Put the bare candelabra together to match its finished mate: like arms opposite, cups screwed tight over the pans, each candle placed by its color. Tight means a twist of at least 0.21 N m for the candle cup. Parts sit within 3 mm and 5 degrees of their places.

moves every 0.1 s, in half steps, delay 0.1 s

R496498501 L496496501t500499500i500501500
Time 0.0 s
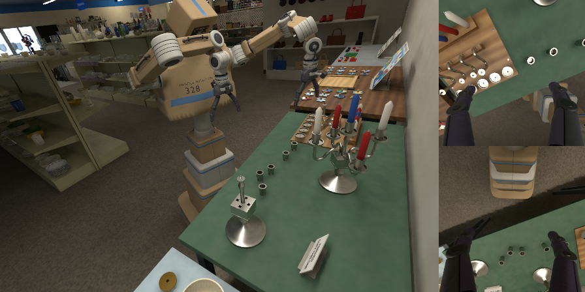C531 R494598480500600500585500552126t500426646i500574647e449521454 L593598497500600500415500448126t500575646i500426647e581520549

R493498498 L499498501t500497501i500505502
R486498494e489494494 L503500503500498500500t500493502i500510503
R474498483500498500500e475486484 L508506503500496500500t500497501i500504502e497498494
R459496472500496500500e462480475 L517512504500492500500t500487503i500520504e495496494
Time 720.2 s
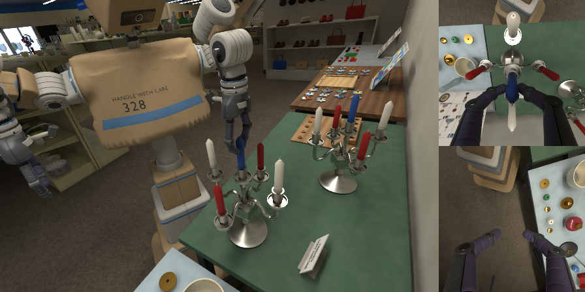C531 R382576349500600500562500422038t500472646i500527647e330500358 L503573368500600499557500582015t500517645i500485646e519491421

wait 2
Lt500490496i500513495
Lt500496498i500506498
Lt500501500i500499500
Lt500502500i500498500
Lt500501500i500499500
Lt500502500i500498500
Lt500506500i500493500
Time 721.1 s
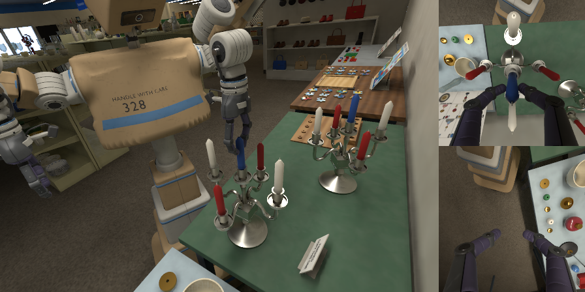C531 R382576349500600500562500422038t500472646i500527647e330500358 L503573368500600499557500582019t500519645i500483646e519491421

Lt500507500
Lt500505500
Li500497500
hold
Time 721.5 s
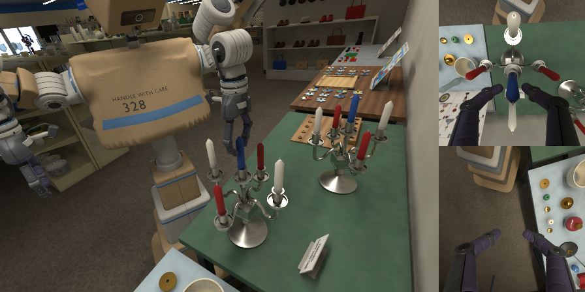C531 R382576349500600500562500422038t500472646i500527647e330500358 L503574368500600499557500582033t500525645i500476646e519491421

hold
L501494504t500501500i500498500
L501488504t500503500i500497500
L501478504
L501466504
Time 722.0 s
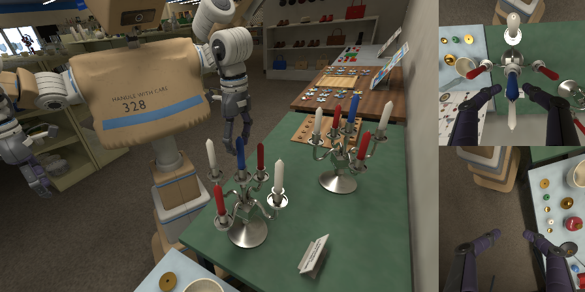C531 R382576349500600500562500422038t500472646i500527647e330500358 L503572368500600499557500582037t500527645i500474646e519491422

L501450504
L503438506
L509442522500504500500
L516452539500510500500
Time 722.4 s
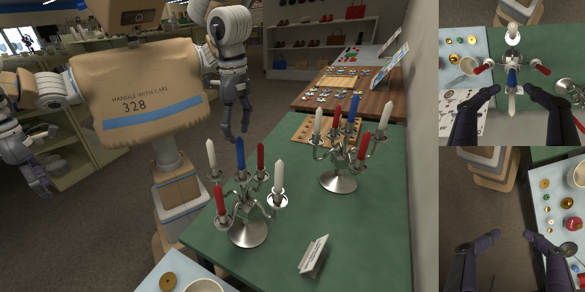C531 R382576349500600500562500422038t500472646i500527647e330500358 L503562368500600499557501582039t500528645i500473646e516486424

L528466564500516500500
L534478580501520501500
L538488590501522501500e553482571
L537492593503524500500
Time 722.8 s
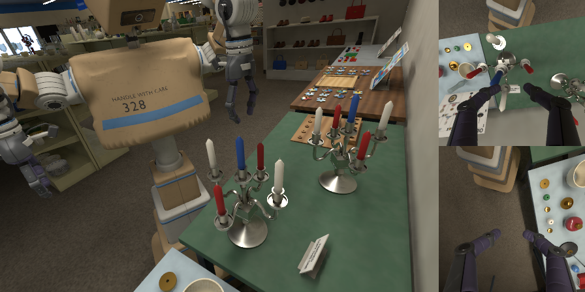C531 R382576349500600500562500422038t500472646i500527647e330500358 L510556384500600499568501573039t500528645i500473646e526480439

L532494595501524499500
L529496595501524499500
L529498595501522501500
L529500595503522500500
